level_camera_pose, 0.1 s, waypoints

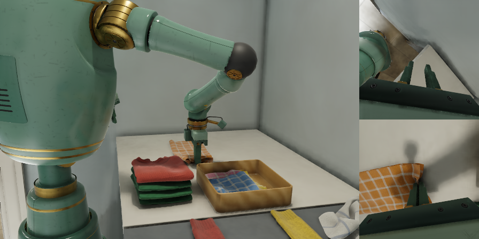R 65 408 1080, 2 100 7, 15 6 -99, 3. L -288 335 1318, 14 95 27, 69 -29 66, 30. Base. Camera 1222, 0 24 97, 100 -1 0
R516602520502600507515506401003 L428584580514595527569471566030 B500500500

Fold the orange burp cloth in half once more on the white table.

R516597522502600506515506401004 L428584580515595527569471566030
